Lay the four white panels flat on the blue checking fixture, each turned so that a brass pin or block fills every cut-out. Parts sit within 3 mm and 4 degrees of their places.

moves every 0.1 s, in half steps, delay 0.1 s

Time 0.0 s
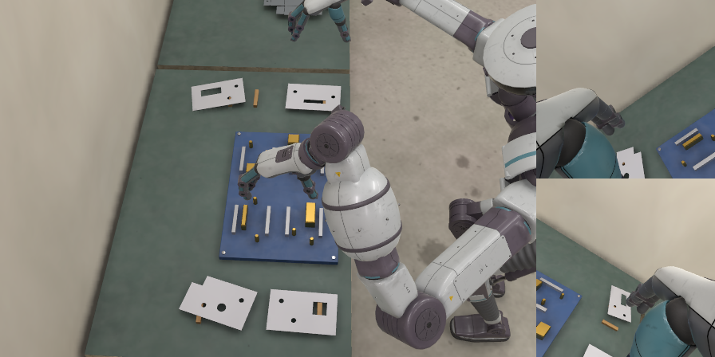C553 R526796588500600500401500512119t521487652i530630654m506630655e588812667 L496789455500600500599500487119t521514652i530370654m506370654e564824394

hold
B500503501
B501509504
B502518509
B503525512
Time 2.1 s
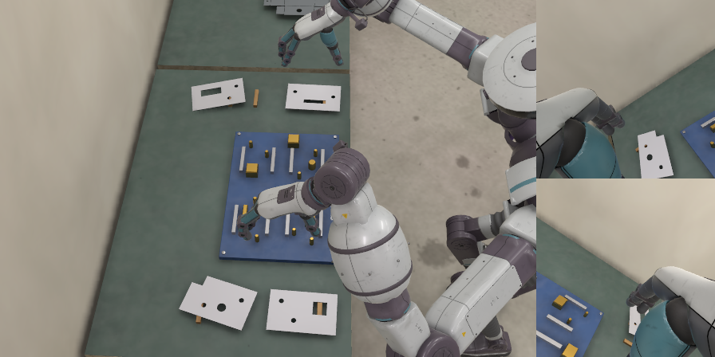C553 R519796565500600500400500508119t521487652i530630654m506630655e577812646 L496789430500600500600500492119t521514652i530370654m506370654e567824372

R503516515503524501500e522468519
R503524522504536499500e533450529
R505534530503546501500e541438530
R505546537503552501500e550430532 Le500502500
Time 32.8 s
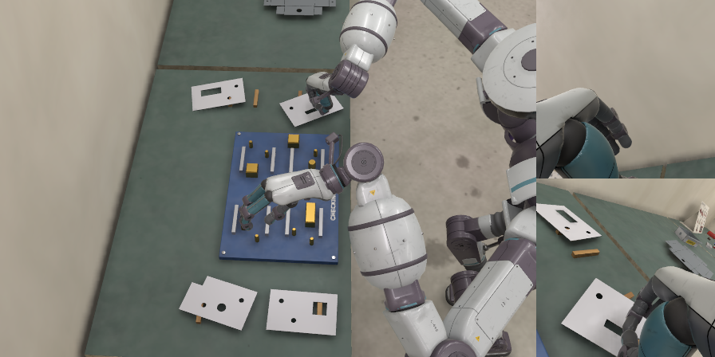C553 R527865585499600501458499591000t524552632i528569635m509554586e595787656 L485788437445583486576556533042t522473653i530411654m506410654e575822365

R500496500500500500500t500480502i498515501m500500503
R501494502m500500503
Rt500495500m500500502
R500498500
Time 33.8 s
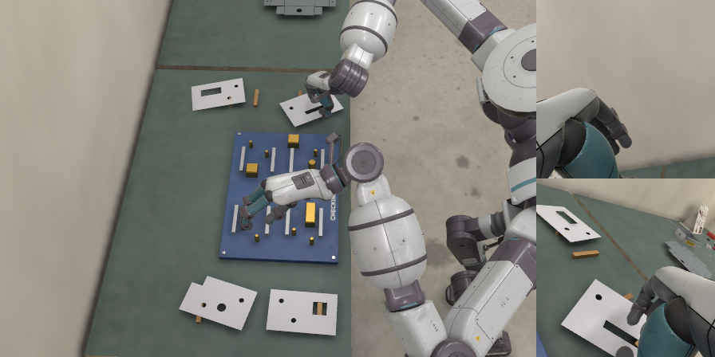C553 R527864585499600501457499590019t524531633i525586635m509554593e595786656 L485788437445583486576556533042t522473653i530411654m506410654e575822365

R502482503500480500500t500495500
R505482504500472500500
R507484507500468500500
R508488509500466500500
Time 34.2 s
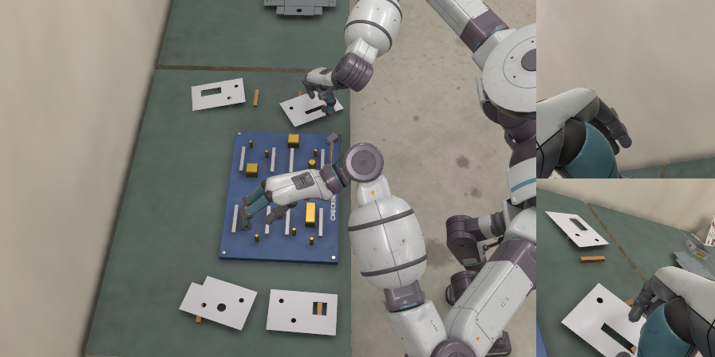C553 R527860586499600501442498582028t524524633i524591635m509554593e602787661 L485788436445583486576556533042t522473653i530411654m506410654e575822365

R507492510500464500500
R507496510498462501500e556534538
R508498509498462501500e556542538
R509500511498462501500e558536534
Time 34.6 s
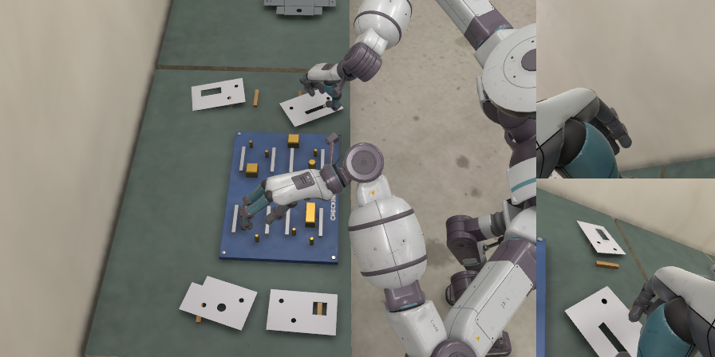C553 R529859587499600501425498566028t524524633i524592635m509554593e609790666 L485788436445583486576556533042t522473653i530411654m506410654e575822365

R509498511498462501500e557536529
R510500512500464500500e559540531
R509502513500464500500e559536528
R509504511497462499500
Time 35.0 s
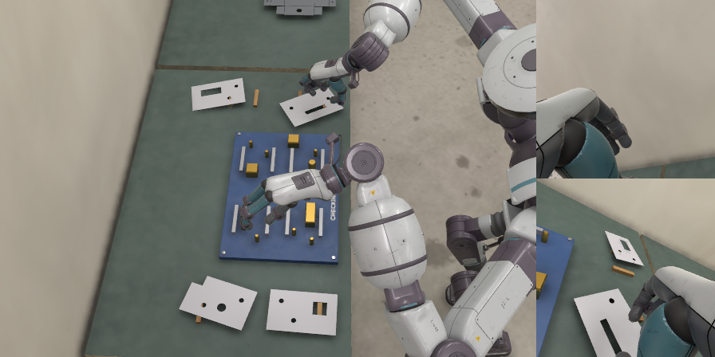C553 R531858589498600502410498543028t524524633i524592635m509554593e621798672 L485788437445583486576556533042t522473653i530411654m506410654e575822365

R509502511497462499500
R509502511498462501500
R509504511498464501500
R509506511497464499500
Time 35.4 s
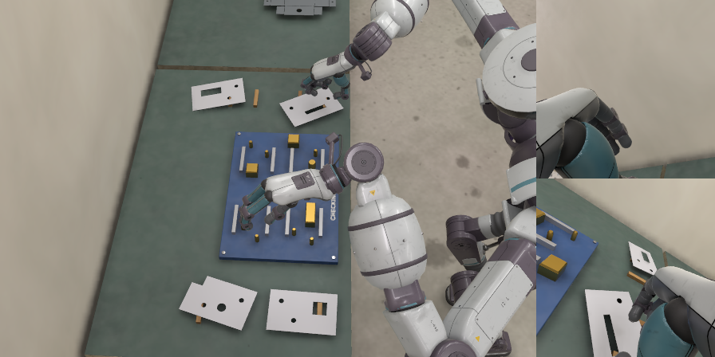C553 R533859592498600501401497514028t524524633i524592635m509554593e635805678 L485788437445583486576556533042t522473653i530411654m506410654e575822365

R509506511497462499500
R509508511497462499500
R508508512500464500500
R508512512500464500500
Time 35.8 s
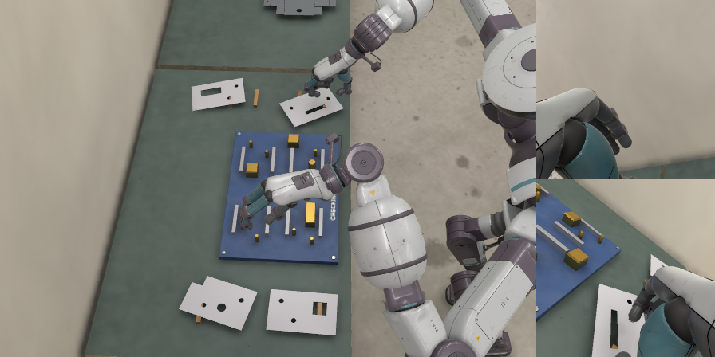C553 R534860593498600500401498490028t524524633i524592635m509554593e642808679 L485788437445583486576556533042t522473653i530411654m506410654e575822365

R508516509497464499500
R508520509497470499500
R505520508499476498500
R503516505499484498500
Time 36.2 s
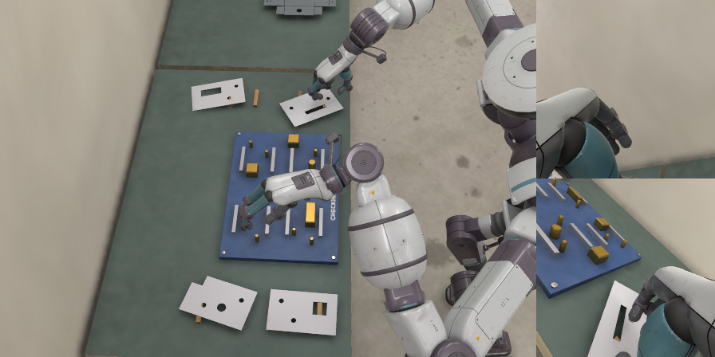C553 R536863595497600499406497466028t524524633i524592635m509554593e648811680 L485788437445583486576556533042t522473653i530411654m506410654e575822365

R502512503499490498500
hold
hold
hold
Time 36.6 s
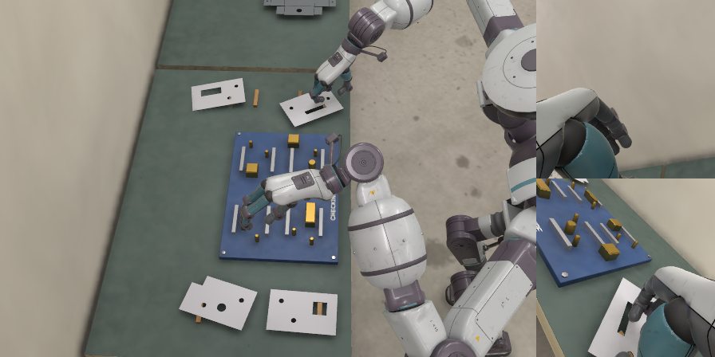C553 R537865596498600499409498458028t524524633i524592635m509554593e650812680 L485788437445583486576556533042t522473653i530411654m506410654e575822365

R502506499
R504512499
R506520501
R506524501
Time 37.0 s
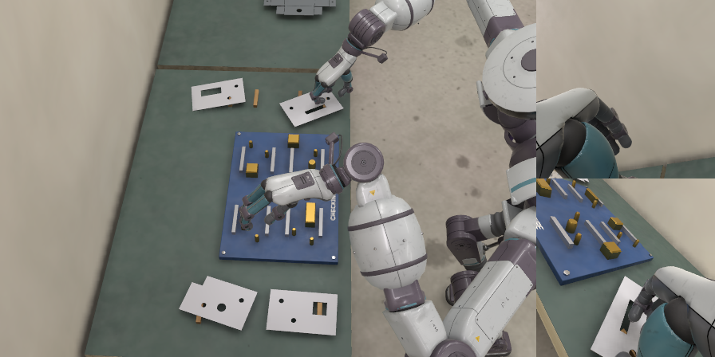C553 R537867596498600499409498458028t524524633i524592635m509554593e650812680 L485788436445583486576556533042t522473653i530411654m506410654e575822365

R506526501
R506526501502500499500
R503518501
R500510500
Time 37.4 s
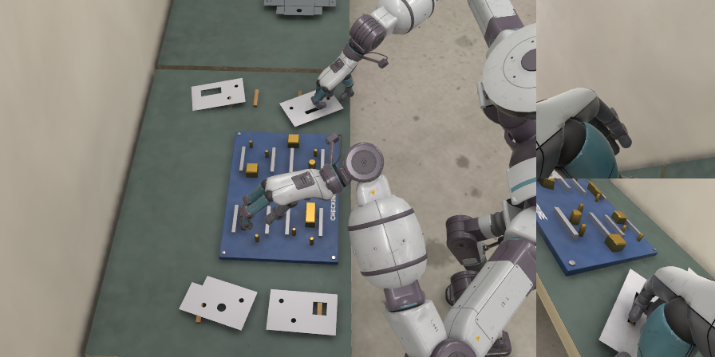C553 R538872596498600499409498458028t524524633i525591635m509554593e651813681 L485788437445583486576556533042t522473653i530411654m506410654e575822365

Ri500501500
R500506500
Ri500501501
hold
Rt500501500i500500501
Rt500504500i500496501
Rt500505500
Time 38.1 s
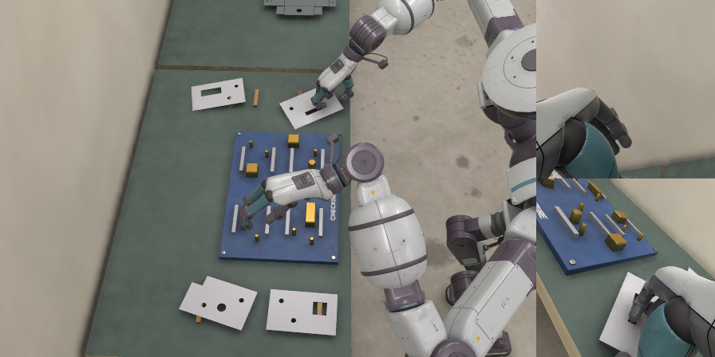C553 R538872596498600499409498458028t524525633i525591634m509554593e651813681 L485788436445583486576556533042t522473653i530411654m506410654e575822365

Rt500505500
Ri500496501
Rt500498500i500496501
Ri500496501
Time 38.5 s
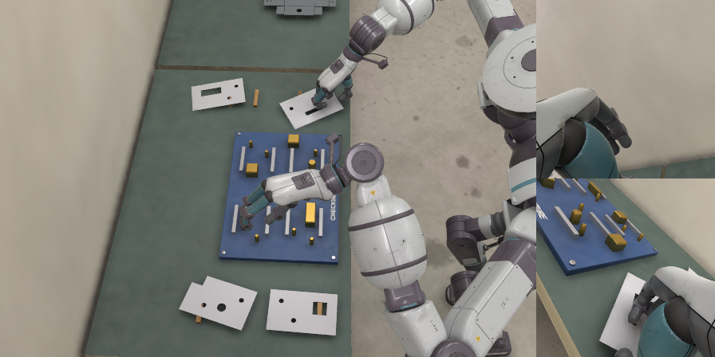C553 R538872596498600499409498458021t524529633i525588634m509554593e651813681 L485788436445583486576556533042t522473653i530411654m506410654e575822365

Ri500496501
Ri500496501
Ri500496501
Ri500496501
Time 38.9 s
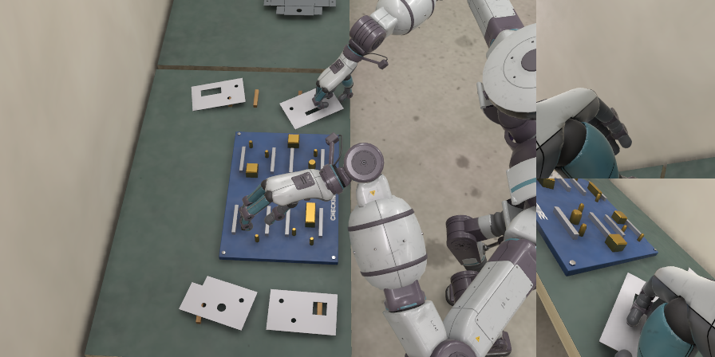C553 R538872596498600499409498458021t524527633i526583635m509554593e651813681 L485788436445583486576556533042t522473653i530411654m506410654e575822365

Ri500496501
Ri500496501
Ri500496501
Ri500496501
